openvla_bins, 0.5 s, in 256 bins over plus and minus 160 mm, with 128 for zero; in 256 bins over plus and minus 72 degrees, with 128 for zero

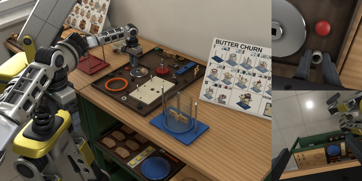R -214 86 978, 7 81 58, -71 -37 60, 110. L -10 -152 1852, 7 81 58, -69 -38 62, 22. Base. Camera 970, -7 -81 -58

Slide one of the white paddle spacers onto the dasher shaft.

128 128 128 128 128 128 255 127 109 113 128 128 128 0 128 128 128
